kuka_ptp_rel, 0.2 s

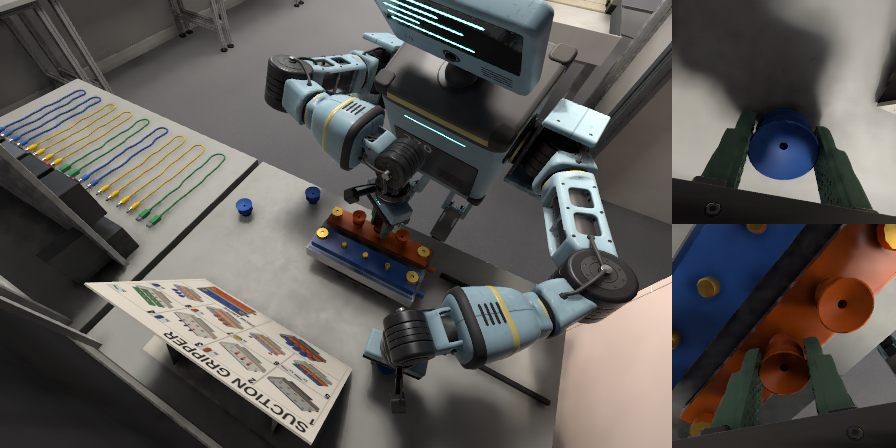R joints 135 8 -94 101 106 -87 115, 409 37 127, 0 -2 -100, -40 -92 2, 32. L joints 122 32 -100 73 -85 83 -120, 617 229 25, -1 0 -100, 34 -94 0, 44. Torso joints 380. Base. Camera 807 221 729, -45 -36 -82, -66 75 3

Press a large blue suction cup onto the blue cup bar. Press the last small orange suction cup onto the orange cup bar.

R: PTP_REL {A1 -0.62, A2 -0.03, A3 -0.49, A4 0.26, A5 -0.72, A6 0.52, A7 0.21}
R: GRIP(23.4)
L: GRIP(35.0)
